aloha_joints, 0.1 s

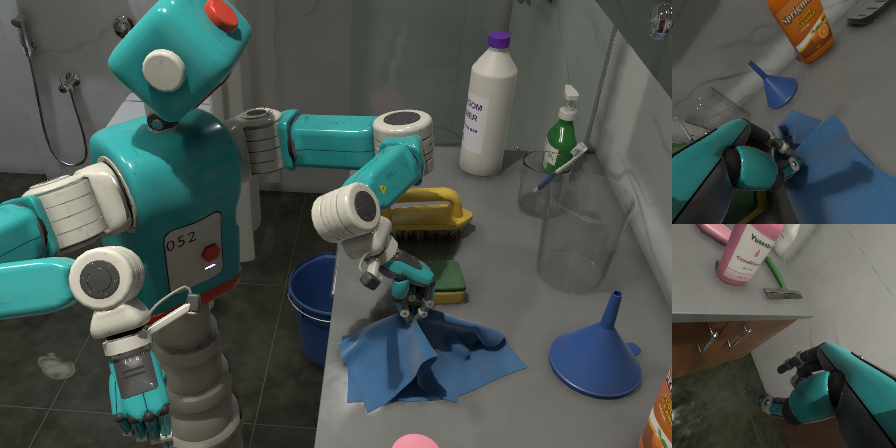R joints 123 66 -103 124 -110 82 -99, 361 -191 104, 3 8 -100, 94 -34 0, 15, tips 10 13 82, 9 48 83, 4 29 49, -7 26 43, -14 26 39. L joints 107 37 -91 108 64 -108 128, 395 127 90, 16 -10 -98, -51 -86 0, 0, tips 11 -27 81, 11 -36 82, 4 -30 41, -7 -29 37, -15 -28 33. Torso joints 325. Camera 789 -336 654, -62 53 -58, 65 76 1
[1.860, 0.638, -1.590, 1.878, 1.116, -1.884, 2.226, 0.00, 0.011, -0.027, 0.081, 0.011, -0.036, 0.082, 0.004, -0.030, 0.041, -0.007, -0.029, 0.037, -0.015, -0.028, 0.033, 2.139, 1.146, -1.793, 2.160, -1.918, 1.424, -1.735, 0.24, 0.010, 0.013, 0.082, 0.009, 0.048, 0.083, 0.004, 0.029, 0.049, -0.007, 0.026, 0.043, -0.014, 0.026, 0.039, 0.325]

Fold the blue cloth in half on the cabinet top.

[2.017, 0.574, -1.625, 1.895, 1.265, -1.879, 2.255, 0.00, 0.012, -0.037, 0.077, 0.013, -0.025, 0.077, 0.004, -0.030, 0.041, -0.007, -0.028, 0.037, -0.014, -0.028, 0.033, 2.141, 1.146, -1.792, 2.158, -1.915, 1.426, -1.736, 0.24, 0.010, 0.013, 0.082, 0.009, 0.048, 0.083, 0.004, 0.029, 0.048, -0.007, 0.026, 0.043, -0.014, 0.026, 0.039, 0.324]
